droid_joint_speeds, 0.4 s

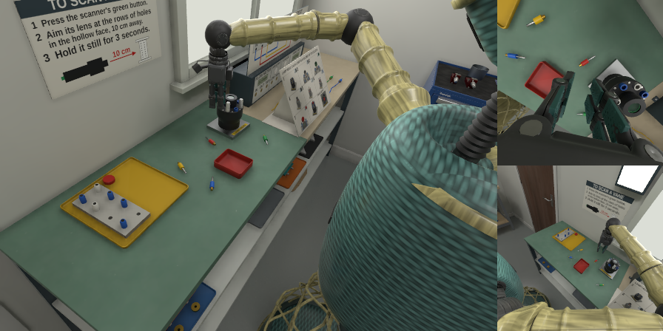R joints 115 55 68 106 103 86 26, 716 -296 207, -1 -1 -100, 38 -92 1, 30. Torso joints 618. Camera 214 503 743, 30 -69 -66, -87 -48 10

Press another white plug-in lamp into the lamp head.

[-0.10, -0.38, 0.08, -0.09, 0.04, -0.09, 0.21, 0.74, -0.002]
